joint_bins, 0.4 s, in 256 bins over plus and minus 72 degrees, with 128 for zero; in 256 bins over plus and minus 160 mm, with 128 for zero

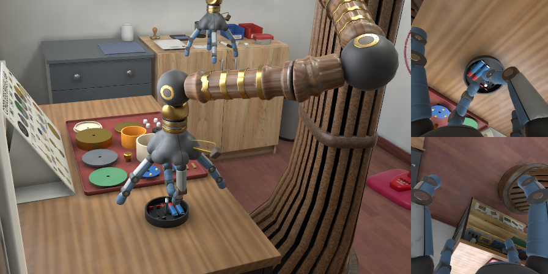R joints 105 105 -123 142 73 -58 -53, 297 -499 160, 0 0 -100, 0 100 0, 195, tips 0 -110 179, 109 0 179, 0 109 179, -109 0 179. L joints 90 75 -111 113 67 -77 -46, 489 515 60, 0 0 -100, -27 96 0, 16, tips 0 21 178, 131 0 169, 0 -15 176, -133 0 167. Torso joints 422. Base. Camera 520 1506 681, -10 -90 -42, -100 9 4

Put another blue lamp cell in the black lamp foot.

128 128 128 128 128 128 128 255 128 128 128 128 128 128 128 128 128 128 128 128 128 128 128 128 128 128 128 74 128 130 127 134 128 123 128 124 128 124 128 125 128 128 128 128
